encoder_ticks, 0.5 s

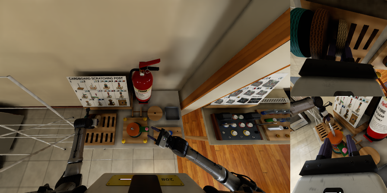R joints -18 40 -46 133 29 -19 -18, 225 -40 282, 43 85 -29, 89 -45 1, 42. L joints -17 21 10 97 24 -73 -7, 312 422 69, 18 0 -98, 1 -100 1, 17. Torso joints 539. Base. Head 0 69. Camera 216 0 914, 36 0 -93, 0 -100 0
1846,2505,1525,3564,2381,1833,1838,42,1850,2284,2164,3153,2325,1218,1972,17,539,0,0,2048,2049,2831

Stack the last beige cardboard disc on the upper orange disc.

1846,2505,1525,3564,2381,1833,1838,42,1829,2310,2190,3280,2349,1111,2011,12,539,0,0,2048,2049,2831
